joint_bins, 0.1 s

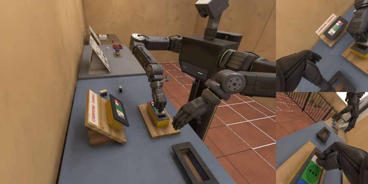R joints 96 18 -106 100 84 -39 14, 459 95 88, 0 0 -100, 30 96 0, 0, tips 13 38 103, 20 41 105, 6 40 104, -9 36 47, -18 35 43. L joints 116 74 -113 116 -95 53 -160, 501 281 171, 0 0 -100, -91 41 0, 81, tips 13 10 103, 18 -89 104, 3 -90 105, -11 -90 102, -24 -88 86. Torso joints 696. Base. Camera 889 513 539, -49 -71 -51, -84 54 4

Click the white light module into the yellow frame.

131 134 129 133 132 127 125 85 128 114 129 129 139 128 129 139 129 128 127 130 128 127 129 128 128 128 128 128 128 127 255 128 128 128 128 128 128 128 128 128 128 128 128 128 128 128 128 128 128 128
